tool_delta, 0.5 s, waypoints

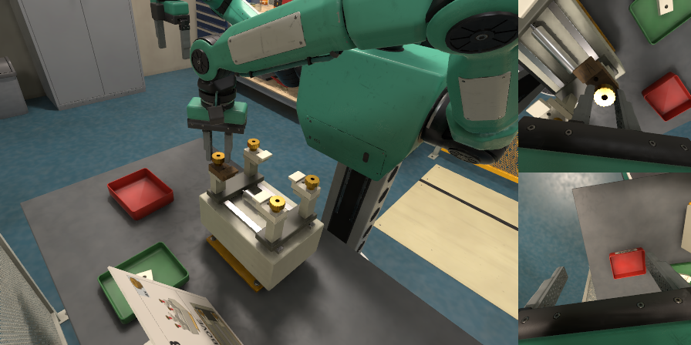R -222 242 859, 0 100 0, 71 0 -70, 110. L -62 364 526, 0 100 1, -100 0 10, 29. Base. Camera 631, 4 61 79, 100 -7 0

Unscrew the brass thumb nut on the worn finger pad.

R500500500 L501499497500501436471 B500500500
